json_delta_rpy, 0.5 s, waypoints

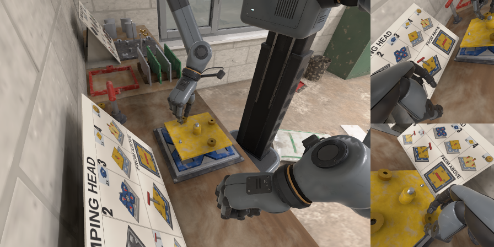R 536 -12 862, 0 0 -100, 99 17 0, 9, tips 16 29 123, 25 65 125, 6 45 64, -13 42 57. L 686 328 914, 0 0 -100, -57 82 0, 24, tips 17 -19 124, 26 -74 125, 6 -44 75, -13 -41 66. Camera 906 402 1324, -51 -55 -66, -75 66 2

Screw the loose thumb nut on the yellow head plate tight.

{"right": {"position": {"x": -1.2, "y": 0.8, "z": 1.3}, "rotation": {"roll": 0.0, "pitch": 0.0, "yaw": -8.9}, "grip": 0.00, "thumb": {"thumb_x": 3.3, "thumb_y": 25.3, "thumb_z": -8.9}, "index": {"index_x": -1.9, "index_y": -26.2, "index_z": -11.0}, "middle": {"middle_x": 0.0, "middle_y": 0.1, "middle_z": 0.0}, "ring": {"ring_x": 0.2, "ring_y": -0.7, "ring_z": 0.7}}, "left": {"position": {"x": -0.3, "y": -0.4, "z": 0.4}, "thumb": {"thumb_x": -0.1, "thumb_y": -0.3, "thumb_z": 0.0}, "index": {"index_x": -0.3, "index_y": 0.1, "index_z": 0.0}, "middle": {"middle_x": 0.0, "middle_y": 0.0, "middle_z": 0.1}, "ring": {"ring_x": -0.2, "ring_y": 0.0, "ring_z": 0.1}}}
